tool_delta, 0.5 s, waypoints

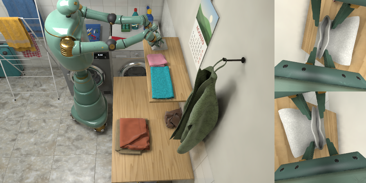R 236 1149 1387, 60 71 36, 71 -68 16, 39. L 222 1149 1475, 68 71 -15, -73 68 -7, 24. Base. Camera 2450, 3 80 60, 100 -3 0

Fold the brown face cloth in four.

R508525466490498499501 L506475464509500503516 B500500500
